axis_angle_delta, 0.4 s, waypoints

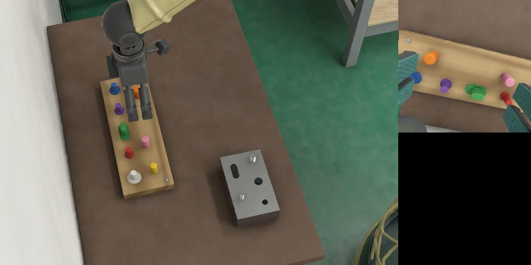R 891 -50 923, 0 0 -100, -30 95 0, 112. Camera 632 761 2097, 8 -53 -85, -99 -13 -2

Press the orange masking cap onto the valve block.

position: 0.6 -1.3 -0.2; rotation: -0.05 -0.02 1.00 0.4; gripper: 11.2
